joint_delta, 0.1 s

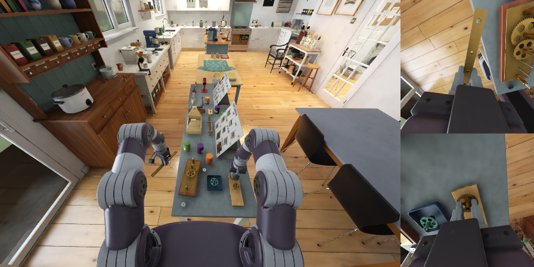R joints 6 47 29 84 0 20 4, 461 -227 57, -1 0 -100, -16 -99 0, 21. L joints 5 46 22 77 0 35 -39, 518 232 124, 0 0 -100, -55 -83 0, 18. Torso joints 809. Base. Camera 26 0 868, 72 0 -70, 0 -100 0

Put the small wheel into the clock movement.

R500503502499500496500500 L500499500501500500500489 B500500500
